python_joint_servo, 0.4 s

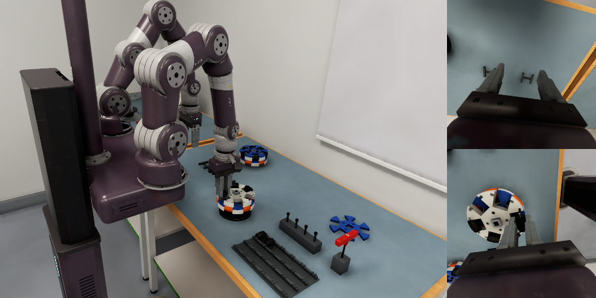R joints -15 2 56 108 0 13 -74, 306 -121 104, 0 0 -100, -100 0 0, 19. L joints 0 30 -3 136 0 18 0, 356 187 163, -1 0 -100, 1 100 0, 70. Torso joints 767. Base. Camera -246 -859 669, 54 73 -41, 81 -58 4
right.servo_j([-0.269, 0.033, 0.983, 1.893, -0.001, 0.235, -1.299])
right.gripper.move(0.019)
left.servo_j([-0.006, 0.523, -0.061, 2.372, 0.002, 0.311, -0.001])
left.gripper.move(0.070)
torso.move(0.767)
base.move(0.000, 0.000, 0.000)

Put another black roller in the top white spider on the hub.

right.servo_j([-0.263, 0.043, 0.989, 1.885, -0.001, 0.227, -1.305])
right.gripper.move(0.000)
